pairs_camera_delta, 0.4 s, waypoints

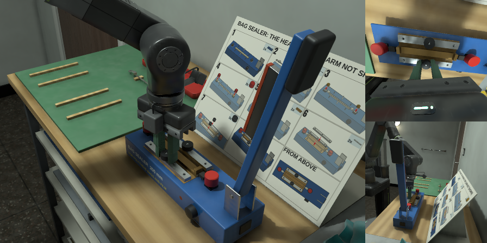R -33 65 792, -1 83 56, 76 37 -54, 23. Base. Camera 571, 1 -83 -55

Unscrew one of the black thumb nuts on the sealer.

position x=+0 y=-1 z=+0 rotation rx=+0.4 ry=-39.6 rz=-26.4 grip=-23 | base forward=+1 left=+1 turn_left=+0.0
